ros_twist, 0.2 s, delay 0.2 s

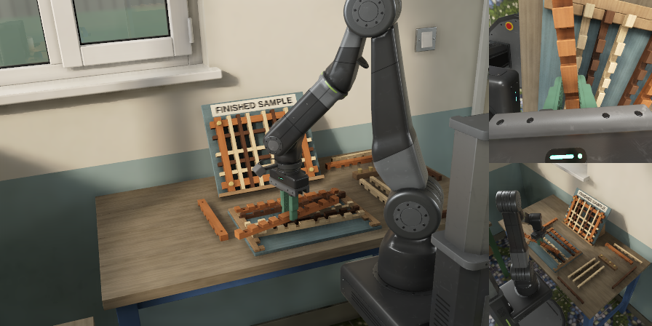R 314 198 870, 0 0 -100, 96 27 0, 21. Base. Camera -788 621 1481, 90 -25 -36, -29 -95 -6

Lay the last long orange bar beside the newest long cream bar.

twist: {linear: {x: -0.037, y: -0.080, z: -0.053}, angular: {x: -0.01, y: 0.03, z: -0.37}}
gripper: {position: 0.000}
cmd_vel: {linear: {x: 0.000, y: 0.000}, angular: {z: 0.00}}
